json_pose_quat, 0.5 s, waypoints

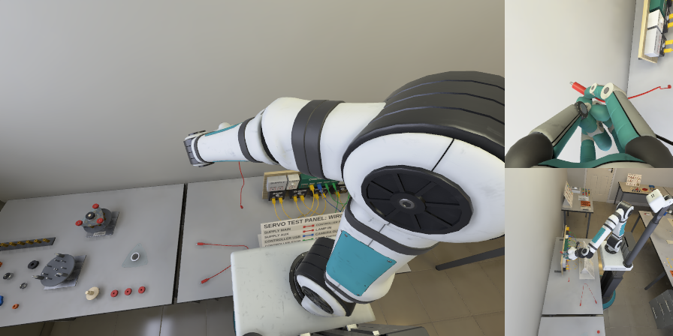R 523 149 1379, 71 -40 -58, -13 73 -67, 17, tips 0 32 88, 5 -5 143, -8 -8 126, -6 3 143, 18 4 103. Base. Camera 14 178 1874, 59 -9 -80, -14 -99 0
{"arm": {"position": [0.523, 0.149, 1.379], "rotation": [0.341, -0.198, 0.866, -0.307], "gripper": 0.017, "thumb": [0.000, 0.032, 0.088], "index": [0.005, -0.005, 0.143], "middle": [-0.008, -0.008, 0.126], "ring": [-0.006, 0.003, 0.143], "little": [0.018, 0.004, 0.103]}, "base": [0.000, 0.000, 0.000]}

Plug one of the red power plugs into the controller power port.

{"arm": {"position": [0.540, 0.183, 1.359], "rotation": [0.340, -0.234, 0.866, -0.282], "gripper": 0.025, "thumb": [0.000, 0.028, 0.100], "index": [-0.011, 0.005, 0.129], "middle": [-0.013, -0.018, 0.111], "ring": [0.008, -0.010, 0.128], "little": [0.020, 0.006, 0.093]}}
